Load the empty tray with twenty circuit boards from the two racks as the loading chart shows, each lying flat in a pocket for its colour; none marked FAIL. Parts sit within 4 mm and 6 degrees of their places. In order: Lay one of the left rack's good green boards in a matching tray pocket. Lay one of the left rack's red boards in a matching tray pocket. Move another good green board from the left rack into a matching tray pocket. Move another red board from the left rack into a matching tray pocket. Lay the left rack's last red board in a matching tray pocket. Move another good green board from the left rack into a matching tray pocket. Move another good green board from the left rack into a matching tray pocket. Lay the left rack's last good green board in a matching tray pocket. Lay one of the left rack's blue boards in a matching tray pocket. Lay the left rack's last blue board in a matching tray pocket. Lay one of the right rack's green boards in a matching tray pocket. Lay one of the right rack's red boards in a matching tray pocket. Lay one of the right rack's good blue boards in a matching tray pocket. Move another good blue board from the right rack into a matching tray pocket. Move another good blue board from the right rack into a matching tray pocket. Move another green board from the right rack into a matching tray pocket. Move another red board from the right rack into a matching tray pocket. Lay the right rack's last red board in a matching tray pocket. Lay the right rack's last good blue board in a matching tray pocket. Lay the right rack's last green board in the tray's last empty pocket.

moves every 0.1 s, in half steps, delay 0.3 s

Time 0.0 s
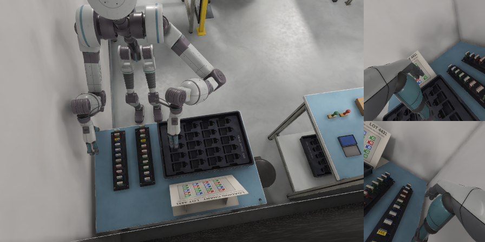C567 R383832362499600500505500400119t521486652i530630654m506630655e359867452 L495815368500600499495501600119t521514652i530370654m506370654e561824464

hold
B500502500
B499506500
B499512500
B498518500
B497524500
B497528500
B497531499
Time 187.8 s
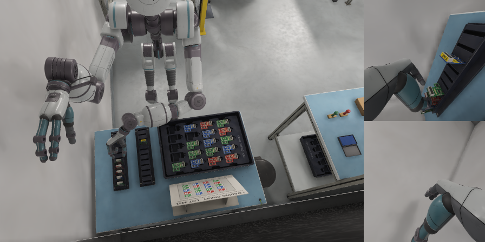C567 R417671303503559419503419441119t521486652i530630654m506630654e391763406 L407867349513569429599499517026t522474653i522410655m509445593e529840435

hold
hold
hold
hold
hold
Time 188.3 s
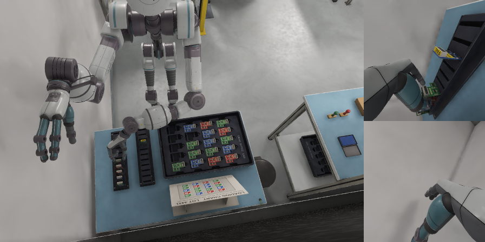C567 R417671303503559419503419441119t521486652i530630654m506630654e391763406 L407872346512569429599500516026t522474653i522410655m509445593e529841436

L500502500t500498500i500503500
L500506498t499495500i500506500
Lt499495500
L500504500t500495500i501506500
Lt500495500i501506500
L500500500t500496500i501506500
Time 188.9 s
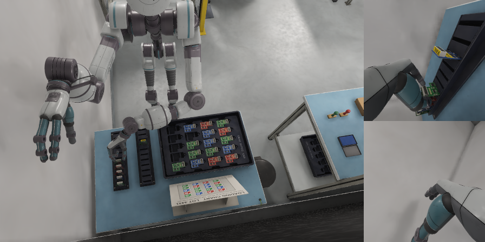C567 R417671303503559419503419441119t521486652i530630654m506630654e391763406 L407873346512569429599500516021t521471653i522414655m509445593e529841436

Lt500499500i500501500
Lt501494498i501508498m500500499
Lt501486496i502514496m500501496
Lt501481495i503519494
L500492500m500500496
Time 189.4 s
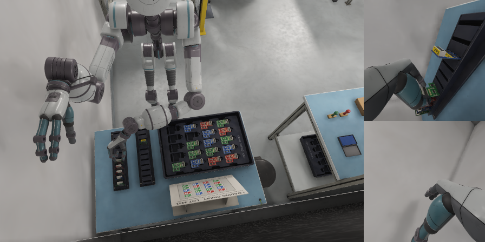C567 R417671303503559419503419441119t521486652i530630654m506630654e391763406 L407873346511569429599500516015t521467654i523418655m509445593e529841436

L500480500t501482495i503519494m500500496
L500460500m500500496
L500442502m500500496
L500420502
L504406503502498500500t502482495m500500496
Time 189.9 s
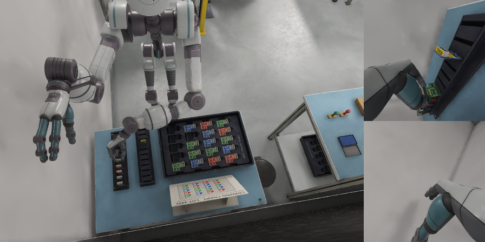C567 R417671303503559419503419441119t521486652i530630654m506630654e391763406 L407870346511569429599500516012t521465653i523420655m509446586e529841436

L523404508505492505500e520466479
L543416518510486512500m500500497
L559444521513482519500m500499498
L565472525516478523500
L566492525518474524500
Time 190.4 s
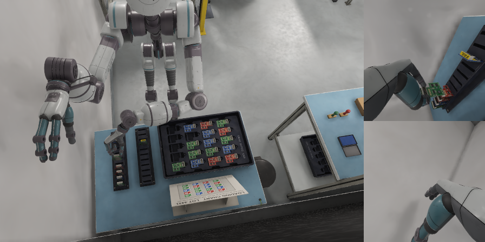C567 R416671303504559419503419441119t521486652i530630654m506630654e391762406 L410848348512571430598502519012t521465653i523420655m509446581e531833431

L565498525518474524500
L565502523518474524500
L566504525518474524500
L566504525517474526500
L568504525518474524500
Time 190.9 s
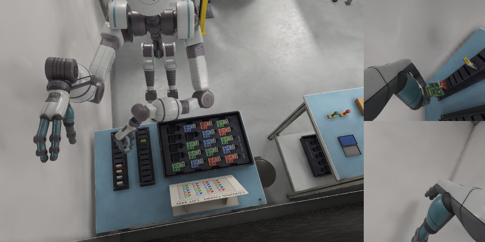C567 R417671303503559419503419441119t521486652i530630654m506630654e391763406 L427842355508583444590519540013t521465653i523420655m509445579e542839437

L566506525518476524500
L566508525518476524500e541528551
L565512525518474524500e539528552
L565514523518474524500
L565518525518476524500
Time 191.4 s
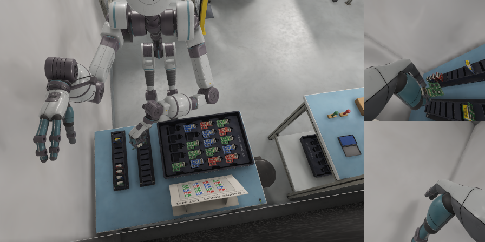C567 R417671303504559419503419441119t521486652i530630654m506630654e391763406 L445844362498592460572529563013t521465653i523420655m509445579e553850451

L565518525516476523500
L566520525516474523500
L565522525518474524500t504482495m500499499
L565524525518476524500
L563526524518476524500
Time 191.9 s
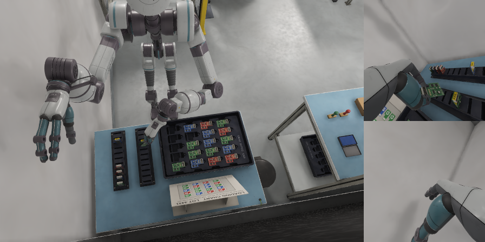C567 R417671303504559419503419441119t521486652i530630654m506630654e391763406 L462848370484595473548532582013t521465653i523420655m509445579e563857466

L563528524518476524500
L563528524518476524500
L563530524518476524500
L563530524518474524500
L563532524518474524500
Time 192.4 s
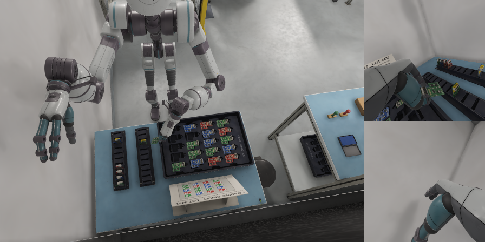C567 R417671303504559419503419441119t521486652i530630654m506630654e391763406 L479854377467593483521525594013t522465653i523420655m509444578e570864485

L563534524518476524500
L562536526518476524500
L560536526516476521500
L556534525513482517500
L551530522508490510500
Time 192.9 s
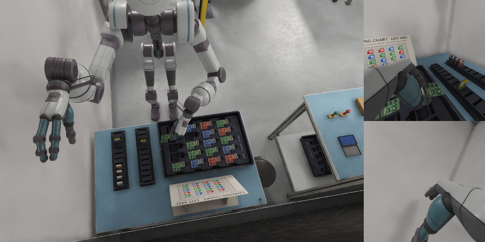C567 R417671303504559419503419441119t521486652i530630654m506630654e391763406 L495862383449585488495511599013t522465653i523420655m509444578e574869504

L536520513503494505500
L519510508
hold
L500502500
Lt501482495
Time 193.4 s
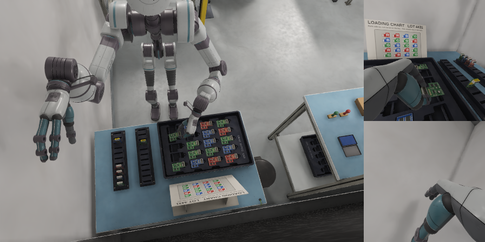C567 R417671303503559419503419441119t521486652i530630654m506630654e391762406 L507869389441580488482501598013t522465653i523420655m509444578e577870520

hold
hold
hold
hold
L498508500500502500500
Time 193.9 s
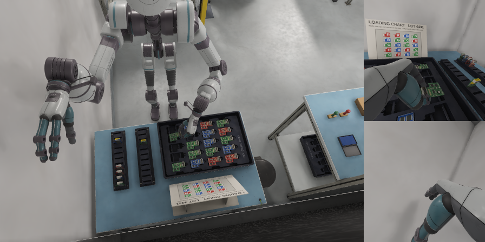C567 R417671303503559419503419441119t521486652i530630654m506630654e391763406 L507870389441580488482501598013t522465653i523420655m509444578e577870520

L498516500502504500500
L496530497504506501500
L494536497502508502500
L493534497
L492526498
L494518499
